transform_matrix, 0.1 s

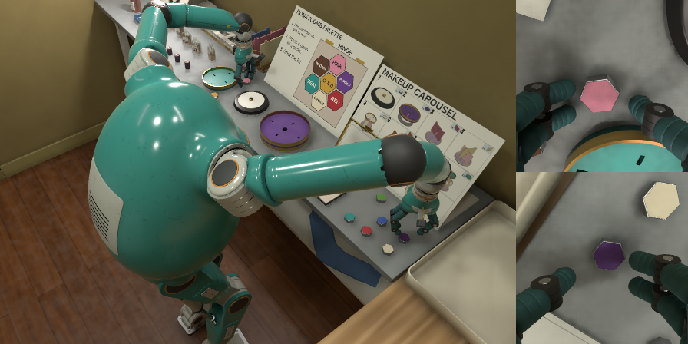R 450 -418 844, -1 0 -100, -69 72 1, 42, tips 0 -30 145, 12 29 146, -12 29 146. L 502 444 818, 1 0 -100, -90 -44 -1, 41, tips 0 30 146, 12 -28 146, -12 -28 146. Base. Camera -300 -774 1850, 39 56 -73, 81 -58 -1
right matrix: -0.723 -0.691 -0.011 0.450 -0.691 0.723 0.004 -0.418 0.005 0.010 -1.000 0.844; gripper: 0.042; thumb: 0.000 -0.030 0.145; index: 0.012 0.029 0.146; middle: -0.012 0.029 0.146
left matrix: 0.436 -0.900 0.011 0.502 -0.900 -0.436 -0.001 0.444 0.005 -0.009 -1.000 0.818; gripper: 0.041; thumb: 0.000 0.030 0.146; index: 0.012 -0.028 0.146; middle: -0.012 -0.028 0.146
base: 0.000 0.000 0.000

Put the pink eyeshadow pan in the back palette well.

right matrix: -0.723 -0.691 -0.010 0.450 -0.691 0.723 0.004 -0.418 0.005 0.010 -1.000 0.844
left matrix: 0.436 -0.900 0.012 0.502 -0.900 -0.436 0.000 0.445 0.005 -0.011 -1.000 0.816; gripper: 0.042; thumb: 0.000 0.030 0.145; index: 0.012 -0.029 0.147; middle: -0.012 -0.029 0.147
